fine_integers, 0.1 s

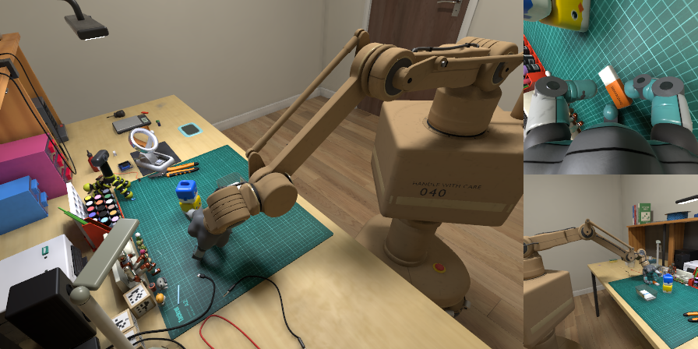R 433 -681 763, -29 -52 -80, 39 70 -60, 41, tips 0 -31 110, 27 16 109, -27 16 109. Camera 881 -394 1327, -77 -20 -60, -19 98 -7
43346,-68138,76344,-7188,-27436,9183,4108,0,-3061,10984,2692,1554,10914,-2696,1556,10920

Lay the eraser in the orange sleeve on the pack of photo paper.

43371,-68145,76005,-7181,-27429,9187,2615,0,-2140,10935,1934,1100,10971,-1936,1101,10976
